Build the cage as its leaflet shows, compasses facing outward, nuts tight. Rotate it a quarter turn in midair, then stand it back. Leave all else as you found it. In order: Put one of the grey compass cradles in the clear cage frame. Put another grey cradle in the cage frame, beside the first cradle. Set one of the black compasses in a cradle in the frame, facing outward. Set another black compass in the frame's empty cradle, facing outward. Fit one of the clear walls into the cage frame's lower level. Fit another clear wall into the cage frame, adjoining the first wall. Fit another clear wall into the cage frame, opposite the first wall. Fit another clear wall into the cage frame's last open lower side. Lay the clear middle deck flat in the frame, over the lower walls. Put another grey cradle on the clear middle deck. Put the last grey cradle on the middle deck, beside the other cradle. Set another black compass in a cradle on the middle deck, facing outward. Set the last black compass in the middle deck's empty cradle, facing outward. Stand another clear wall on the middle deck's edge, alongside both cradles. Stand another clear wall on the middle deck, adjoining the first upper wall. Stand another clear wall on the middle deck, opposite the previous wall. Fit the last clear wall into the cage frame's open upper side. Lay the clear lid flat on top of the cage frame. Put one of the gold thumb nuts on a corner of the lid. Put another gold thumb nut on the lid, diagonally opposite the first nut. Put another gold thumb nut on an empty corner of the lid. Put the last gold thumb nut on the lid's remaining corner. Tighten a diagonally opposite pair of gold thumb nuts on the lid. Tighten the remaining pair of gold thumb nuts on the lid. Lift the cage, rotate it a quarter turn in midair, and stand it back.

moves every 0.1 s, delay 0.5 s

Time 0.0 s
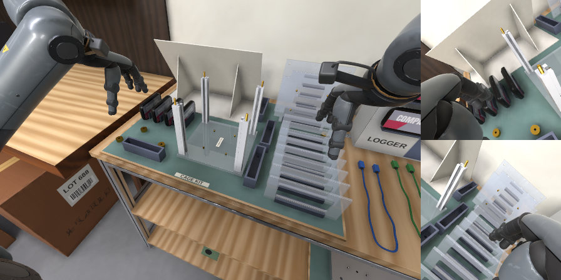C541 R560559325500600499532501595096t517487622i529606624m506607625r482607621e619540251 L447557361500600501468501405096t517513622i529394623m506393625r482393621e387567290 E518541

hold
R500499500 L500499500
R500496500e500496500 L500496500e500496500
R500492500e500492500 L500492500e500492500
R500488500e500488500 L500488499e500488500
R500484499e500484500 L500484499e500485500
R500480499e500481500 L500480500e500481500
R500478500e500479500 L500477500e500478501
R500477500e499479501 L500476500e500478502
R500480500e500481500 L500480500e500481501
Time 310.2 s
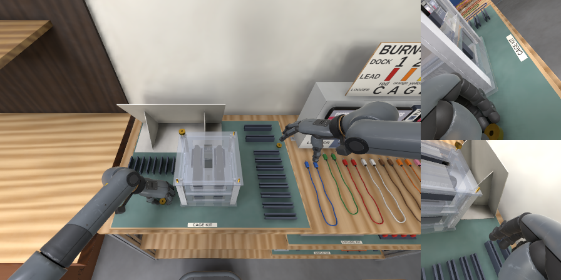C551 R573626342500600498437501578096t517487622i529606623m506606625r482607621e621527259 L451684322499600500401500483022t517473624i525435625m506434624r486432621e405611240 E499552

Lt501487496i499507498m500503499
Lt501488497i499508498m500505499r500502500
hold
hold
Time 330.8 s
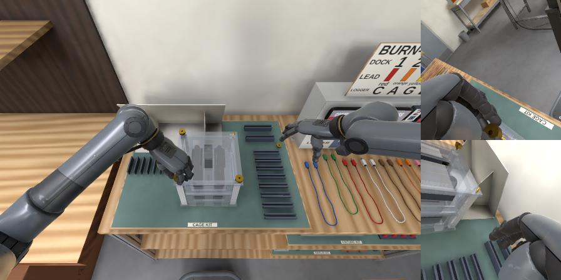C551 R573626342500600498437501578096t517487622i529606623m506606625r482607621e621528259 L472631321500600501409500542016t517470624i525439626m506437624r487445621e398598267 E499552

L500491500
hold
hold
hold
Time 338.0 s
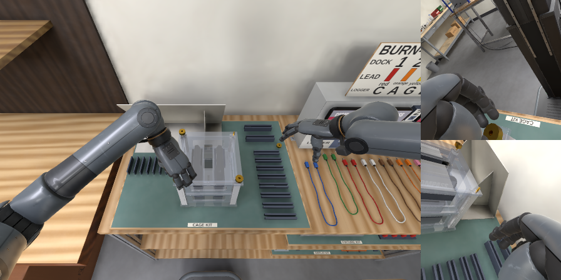C551 R573626342500600498437501578096t517487622i529606623m506606625r482607621e621527259 L472633321500600500429500570032t517478624i526429625m506429624r485429621e401596274 E499552

R504522522501521501500t500507502i500498501m500497500r501494500 L477498512499487500500
R505523523501521501500t499502500i500504499m500499500r500498500 L482504509500489500500
R505523523501522500500t500504500i500499498m500495500r500495500 L487505506500492500500
R505523522501522500500t500502499i499494499r501494500e492525518 L491504505500494500500
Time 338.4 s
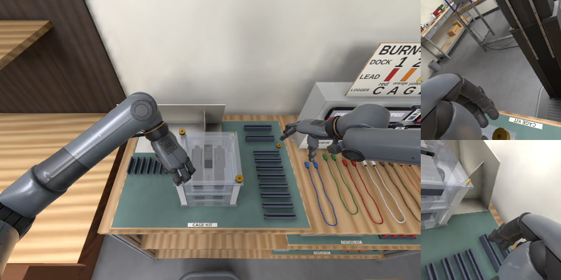C551 R574630346500600498448502585096t517490623i529603625m506603625r482603621e621531262 L471625322500600501427499568032t517478624i526429625m506429624r485429621e398591276 E499552

R505523523501522500500t500502500i499492499m500494500 L490504506500494500500
R505523523500521499500t500503500i500497500m500495500r501494500 L484507509500491500500
R505524523500521499500t500507500i500496500m500493500r500495500 L476510512500487500500
R504523523501522500500t500509500i500496500m500495500r500495500 L469513516500482500500
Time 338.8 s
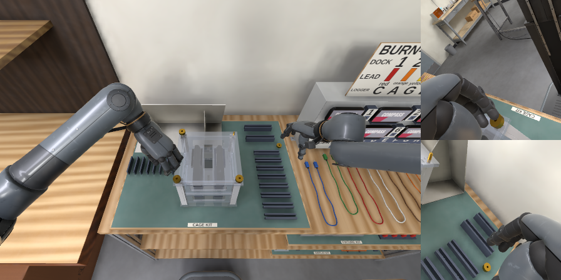C551 R576640355500600498476502597086t517497624i528598626m506601625r483598621e620542269 L462622326500600500416500554032t517478624i526429625m506429624r485429621e393589272 E499552

R504523522501522500500t500504500i499495500m500495500r500495500 L463515519500478501500
R504523522500522499500t500503500m500495500r500495500 L459517520501476500500
R504523522500521499500t500505500i500496500m500493500r500495500e474523522 L459517520501476500500
R505523522500521499500t500508500r500495500 L464515518500478500500
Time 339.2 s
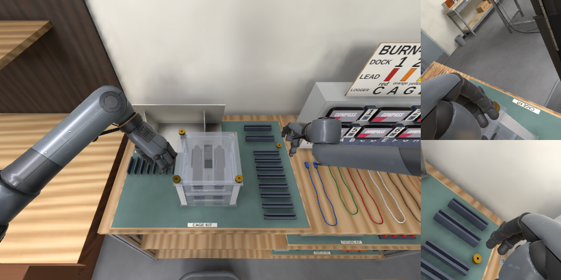C551 R578651365500600498508502600076t517500624i528591625m506594625r483591621e616553277 L457624329500600500410500545032t517478624i526429625m506429624r485429621e391589269 E499552

R505523523500522499500t500505500i500495500m500495500r500495500 L470513516500482500500
R504522521500520500500m500495500r500495500 L478510512501487501500
R504521519500518500500t499503500i500496500m500495500r500495500 L485506508501491501500
R504516514501515499500i500495500m500495500r500496500 L493502503
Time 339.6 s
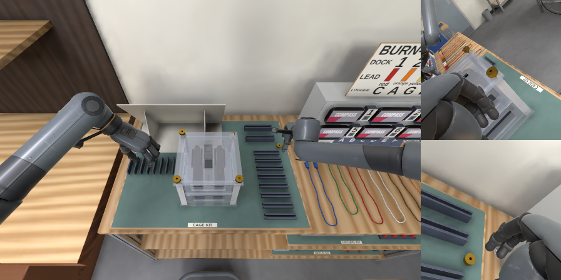C551 R580661375500600499539501592063t517507624i527586625m506587625r484584621e608565285 L441631337500600500401500515032t517478624i526429625m506429624r485429621e387588262 E499552

R502510509501511499500t500504500i500495500m500496500 L498501500500499500500
R501505504t500504500i500496500
Rt500505499i500496499m500498499
Rt501511498i499493499m500497499
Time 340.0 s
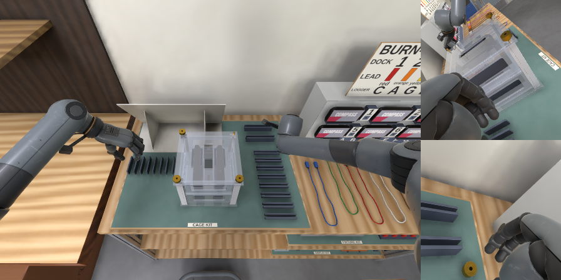C551 R582670385500600499566501575050t517513624i527581625m506580625r485578621e594575294 L428636344500600500401500487032t517478624i526429625m506429624r485429621e386589258 E499552

Rt500501500i500499500m500501500
R501502500i500502500m500501500
R502510501499500500500
R503518501t500498500
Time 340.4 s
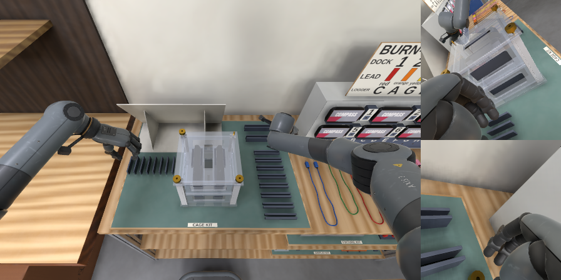C551 R583675390500600500577500564041t517517624i526575625m506574625r485574621e583581298 L426637345500600500401500483032t517478624i526429625m506429624r485429621e386589258 E499552

R502521500
R501519500
R500511500
hold
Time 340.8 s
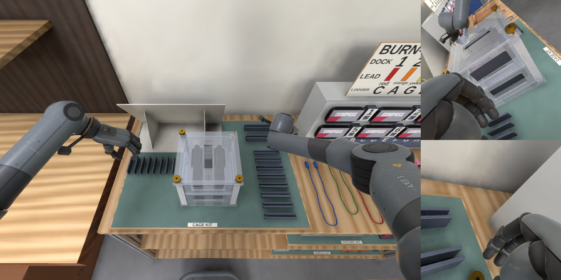C551 R583675390501600500577500564035t517522623i526572625m506574624r485574621e582581298 L426637345500600500401500483032t517478624i526429625m506429624r485429621e386589258 E499552

hold
R500500500500501500500t500503500i500498500m500498500r500497500
Rt500505500i500496500m500496500r500495500
hold
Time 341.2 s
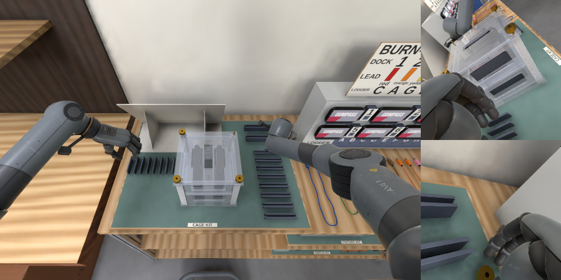C551 R584683390500600499577501564037t517520624i526574624m506574624r485574621e573587298 L426637345500600500401500483032t517478624i526429625m506429624r485429621e386589257 E499552

Rt500505500i500496500m500496500r500495500
Ri500496500m500496500r500495500
Rt500504500i500496500m500496500r500495500
Rt500504500i500496500m500496500r500495500
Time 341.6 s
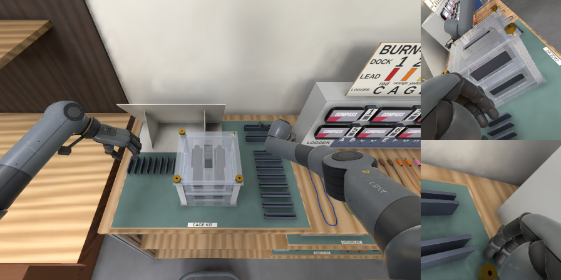C551 R584684390500600499577500563037t517520624i526574624m506574624r485574621e571588298 L426637345500600500401500483032t517478624i526429625m506429624r485429621e386589258 E499552

Rt500505500i500496500m500496500r500495500
Rt500505500i500496501m500496501r500495500
Rt500500499i500496500m500499500r500495500
Ri499495500m500501500r500495500
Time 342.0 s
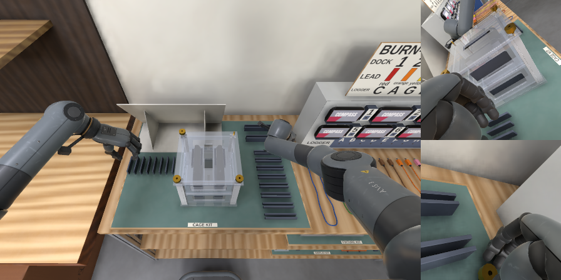C551 R584684390500600499577500563026t517525624i525568624m506568624r486567621e571588298 L426637345500600500401500483032t517478624i526429625m506429624r485429621e386589258 E499552

Rt501506499i500498499m500498499r500498500
Rt501512498i500497499m500497499
Rt501514497i500496498m500496499
Rt501510497
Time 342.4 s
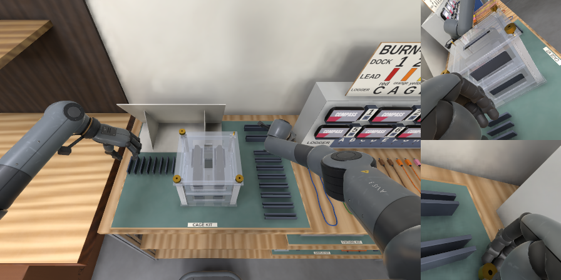C551 R584684390500600499577500563019t517528624i525564625m506564625r486561621e571588298 L426637345500600500401500483032t517478624i526429625m506429624r485429621e386589258 E499552

Ri500494498
Rt501509498
hold
hold
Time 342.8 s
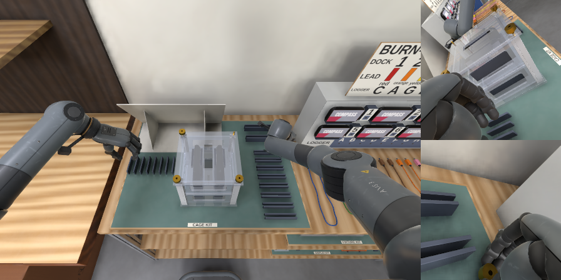C551 R584684390500600499577500563017t517529624i525562625m506564625r487557621e571588298 L426637345500600500401500483032t517478624i526429625m506429624r485429621e386589258 E499552

hold
hold
hold
hold
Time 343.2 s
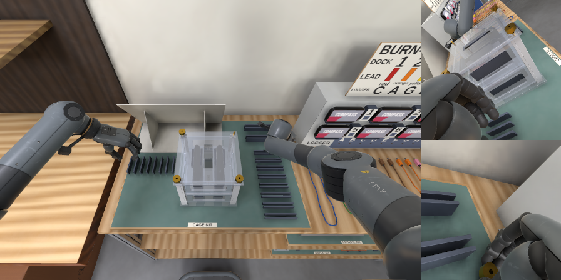C551 R584684390501600499577500563016t517530623i525562625m506564625r487557621e571588298 L426637345500600500401500483032t517478624i526429625m506429624r485429621e386589258 E499552

hold
R500490500
R498479499e528481502
R490469497500501500500e532475502
R479465492500502500500t501511497m500495498e529477501
R470463490500503500500t501513497i499493498m500494498e522479501
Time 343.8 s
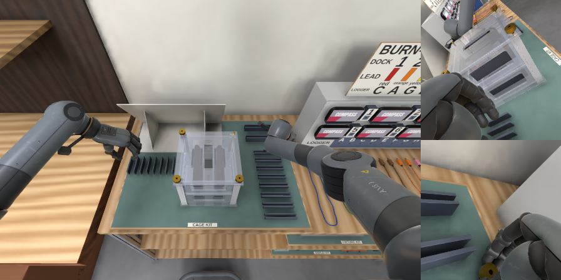C551 R584684390501600499577500563016t516530624i525562624m506564625r487557621e571588298 L426637345500600500401500483032t517478624i526429625m506429624r485429621e386589258 E499552

R465464488500504500500e514481502 L499499500
R463466488499505500500
R463467487499504500500t502513496
R463467487499504500500
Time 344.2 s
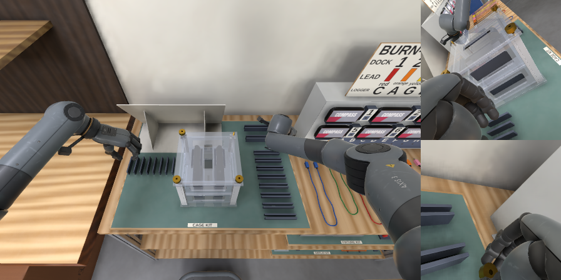C551 R581675389501600499578500562016t516530624i525562624m506564625r487557621e580582298 L426637345500600500401500483032t517478624i526429625m506429624r485429621e385589257 E499552

R463467487500505500500
R463467487500505500500e493490508
R463468486499504500500e491489509
R462467487499504501500e489491509
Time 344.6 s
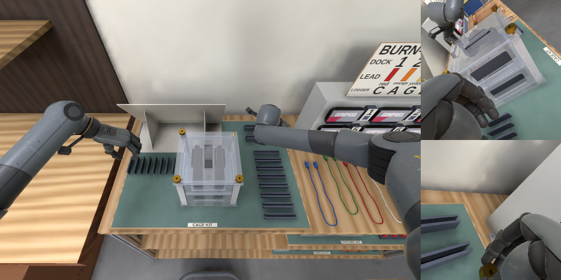C551 R566660384501600500582499557016t516531624i525562625m506564625r487557621e588574299 L426637345500600500401500483032t517478624i526429625m506429624r485429621e386589258 E499552

R461467487499504501500e486492510
R462467487499505500500
R463468487500505500500
R464474487500504500500
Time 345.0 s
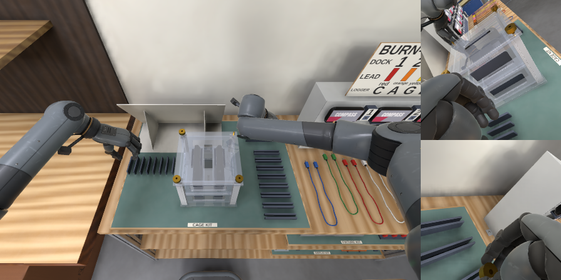C551 R551646378501600500586499552016t516531623i525562625m506564625r487557621e587570301 L426637345500600500401500483032t517478624i526429625m506429624r485429621e386589258 E499552

R466482488499504500500
R479498492
R493511497
R500511500 L501500500
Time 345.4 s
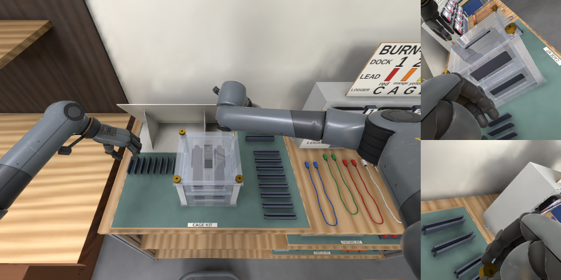C551 R534632373501600500589500546016t516531623i525562625m506564625r487557621e582566305 L426637345500600500401500483032t517478624i526429625m506429624r485429621e386589258 E499552

hold
R501501500
hold
hold
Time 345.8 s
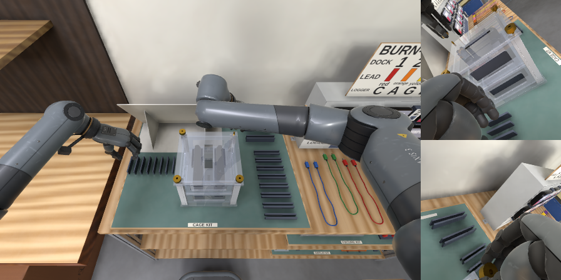C551 R523627369501600500591499541016t516531623i525562625m506564625r487557621e574566308 L426637345500600500401500483032t517478624i526429625m506429624r485429621e386589258 E499552

hold
R498503499
R497506499501500499500
R498508499e497500501
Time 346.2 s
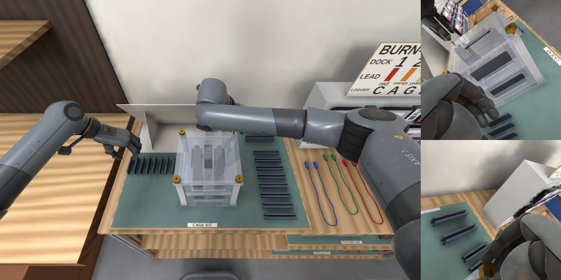C551 R523629369501600499591500542016t516531623i525562625m506564625r487557621e573567307 L426637345500600500401500483032t517478624i526429625m506429624r485429621e385589258 E499552

R499507499t502512497m500493497
R500504500
hold
hold
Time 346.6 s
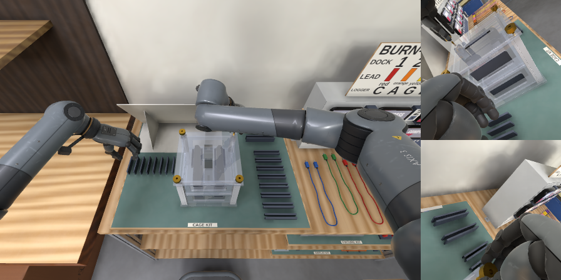C551 R523630369501600500591500542016t516531623i525562625m506564625r487557621e573568307 L426637345500600500401500483032t517478624i526429625m506429624r485429621e386589258 E499552

hold
R500502500
R500504500t501510497i500495498m500495498
Rt500503499i500498499m500498499
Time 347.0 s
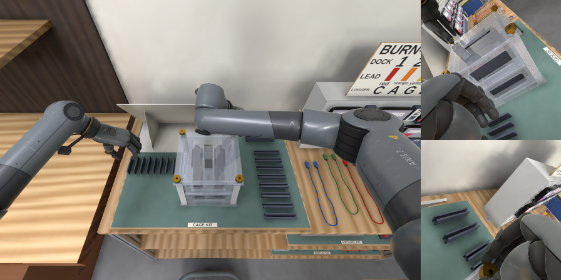C551 R522632369502600500591498542016t517531624i525562625m506564624r487557621e572568308 L426637345500600500401500483032t517478624i526429625m506429624r485429621e386589258 E499552

Rt500499500i500501500m500501500
Rt500499500i500501500m500501500r500502500
Rt500498500i500502500m500502500r500503500
Rt500498500i500502500m500502500r500503500
